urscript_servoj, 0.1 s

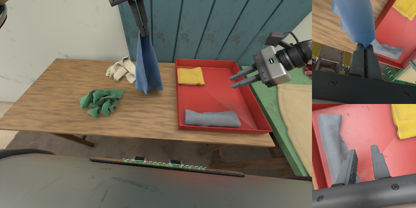R joints 96 78 -98 111 113 -65 -65, 415 -266 980, 14 50 -85, 99 -1 16, 24. L joints 100 29 -72 92 105 -100 85, 444 70 1128, 2 -23 -97, 31 -92 23, 3. Torso joints 410. Base. Head 5 58. Camera 109 6 1269, 53 5 -85, 9 -100 0
servoj([1.6700, 1.3570, -1.7020, 1.9291, 1.9701, -1.1348, -1.1258]) # right
rq_move(199) # right
servoj([1.7480, 0.5122, -1.2565, 1.6015, 1.8276, -1.7395, 1.4883]) # left
rq_move(249) # left
set_torso([0.410])
set_base([0.000, 0.000, 0.0000])
set_head([0.0883, 1.0109])

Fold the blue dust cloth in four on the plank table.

servoj([1.7849, 0.5441, -1.1842, 1.6305, 1.9074, -1.7758, 1.4786]) # left
rq_move(255) # left
set_base([0.000, 0.000, -0.0002])
